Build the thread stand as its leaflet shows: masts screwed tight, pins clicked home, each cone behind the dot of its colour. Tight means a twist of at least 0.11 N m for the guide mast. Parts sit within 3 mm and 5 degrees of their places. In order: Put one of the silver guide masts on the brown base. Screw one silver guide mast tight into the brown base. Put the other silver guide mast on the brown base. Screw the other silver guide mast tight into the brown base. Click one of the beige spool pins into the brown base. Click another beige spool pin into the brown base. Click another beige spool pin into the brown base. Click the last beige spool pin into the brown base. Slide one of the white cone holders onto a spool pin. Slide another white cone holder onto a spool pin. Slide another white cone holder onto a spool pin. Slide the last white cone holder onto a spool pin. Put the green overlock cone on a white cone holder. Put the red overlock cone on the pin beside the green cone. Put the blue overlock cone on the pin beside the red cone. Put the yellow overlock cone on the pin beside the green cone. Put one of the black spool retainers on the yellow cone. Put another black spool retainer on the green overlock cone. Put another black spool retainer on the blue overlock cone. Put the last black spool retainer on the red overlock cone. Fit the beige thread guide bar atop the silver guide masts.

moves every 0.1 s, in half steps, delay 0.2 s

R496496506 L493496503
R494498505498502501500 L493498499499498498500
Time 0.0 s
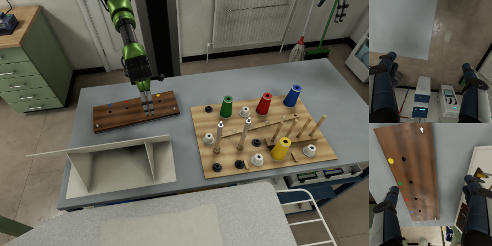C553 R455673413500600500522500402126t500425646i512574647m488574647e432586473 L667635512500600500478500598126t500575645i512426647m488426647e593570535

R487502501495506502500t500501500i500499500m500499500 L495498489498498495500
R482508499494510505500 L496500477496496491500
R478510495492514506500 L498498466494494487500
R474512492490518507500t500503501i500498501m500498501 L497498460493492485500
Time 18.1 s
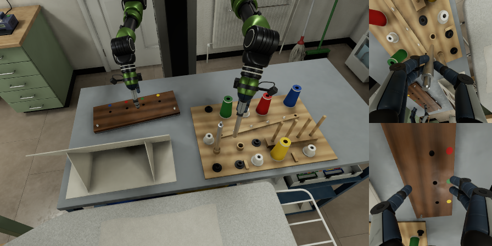C553 R439684426500600500479500598076t500453645i512546647m488546647e437619529 L541648376501600501461501408006t500512644i512489646m488489646e546587479

R505514502 L429508557502510499500
R504514500 L428508559503510501500
R507514501 L428506559503510501500
R507514501 L428506559503510501500
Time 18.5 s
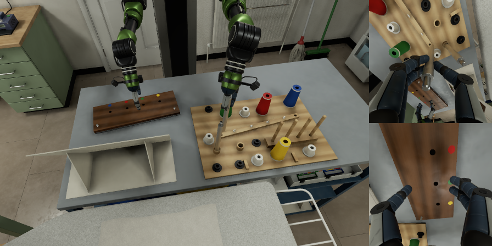C553 R440686425500600500479500598076t500453645i512546647m488546647e437619529 L529650385501600502456502410006t500512644i512489646m488489646e541595487

R507514501 L429508557502510499500
R504514500 L425508558502510499500
R504514500 L426508560502510499500
R504514500 L424506561502510499500
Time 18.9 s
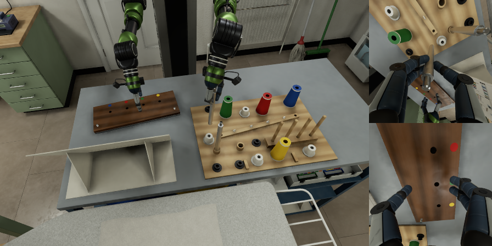C553 R441689425500600500479500598076t500453645i512546647m488546647e437619528 L518651393501600503451503413006t500512644i512489646m488490646e537600494

R506514499 L426506560502510499500
R506514499 L428504559502510499500
R506514499 L430504558503510501500
R505514502 L430506558503510501500
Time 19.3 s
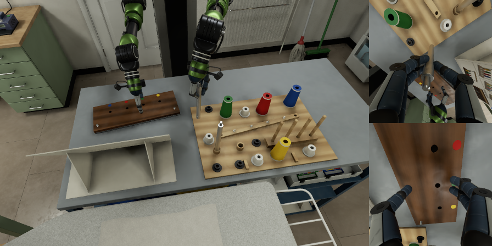C553 R442692425500600500479500598076t500453645i512546647m488546647e437619527 L504652404502600503446504416006t500512644i512489646m488490646e533604501

R505514502 L429506557501510502500
R505512502 L433508555500510500500
R505512502 L439508550500508500500i500518491m500518491
R505510502 L447506544502508499500
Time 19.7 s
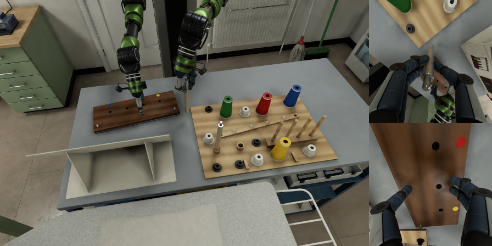C553 R442694424500600500479500598076t500453645i512546647m488546647e437619526 L494654412502600504441505419006t500512644i512489646m488490646e530607506

R505510502 L456504538
R505510502 L464502532502506499500
R505510502 L472502526
Ri500498500m500498500 L483500516
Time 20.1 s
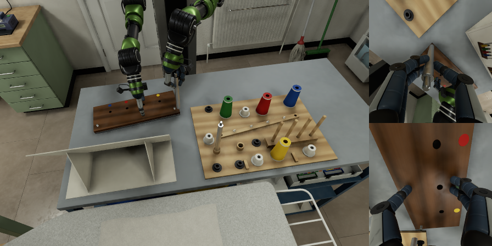C553 R443695424500600500479500598076t500453645i512547646m488547646e437619525 L484655419503600505438506422005t500512644i512490646m488490646e527608509

hold
Ri500497500m500497500 L500498504
Ri500496501m500496501
R504510505
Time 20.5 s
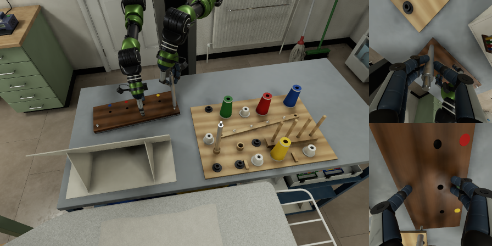C553 R443695424500600500479500598076t500454645i512548646m488548646e437619525 L482655421503600505437506422005t500512644i512490646m488490646e527608510

Ri500495501m500495501
hold
Rt500499501m500495501
Ri500494501m500494501 L504500498
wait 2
Rt500499500m500494500 L502500499
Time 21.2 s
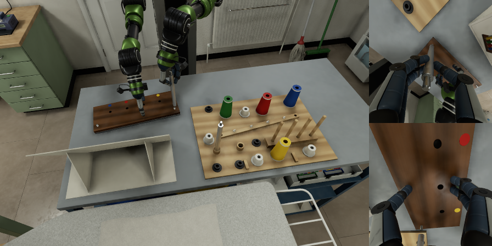C553 R443695424500600500479500598076t500454646i512546647m488547647e437619525 L482655421503600505437506422005t500512644i512490646m488490646e527608510

Rt500502500i500497500m500497500
Rt500506500i500495500m500495500
hold
Rt500504500i500495500m500496500 L501500502
Rt500502500i500496500 L501504502
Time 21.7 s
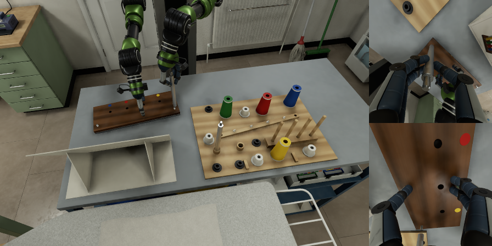C553 R443695424500600500479500598074t500455646i512546647m488546647e437619525 L482656421503600505437506422005t500512644i512490646m488490646e527608510

Rt500501500i500497500m500497500 L499508503498500501500
Rt500499500i500498500m500498500 L501510502
L501510502
L501508502
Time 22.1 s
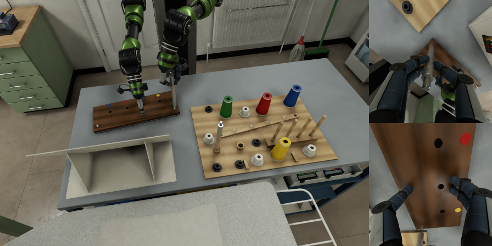C553 R443695424500600500479500598073t500456646i512546646m488546646e437619525 L482657421503600504437505422005t500512644i512490646m488490646e527609511

Rm500499500 L502508504
Ri500499500 L501508502
Rt500499500 L501510502
R502510505500498500500 L501510502
